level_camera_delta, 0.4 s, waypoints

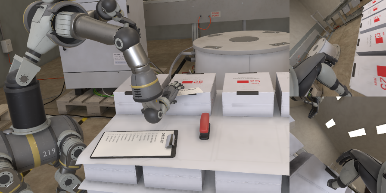R 91 504 1453, 53 41 74, 23 -91 33, 52, tips 13 7 105, 17 71 105, 4 72 105, -10 71 102, -23 71 92. L -97 294 1791, 0 100 0, -84 0 -54, 81, tips 13 10 103, 18 -89 104, 3 -89 105, -11 -90 102, -24 -88 86. Camera 1222, -3 33 94, 100 9 0

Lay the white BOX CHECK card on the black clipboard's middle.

R508502510500499500485t500508500i500491500m500492500r500492500l500492500 L500501499
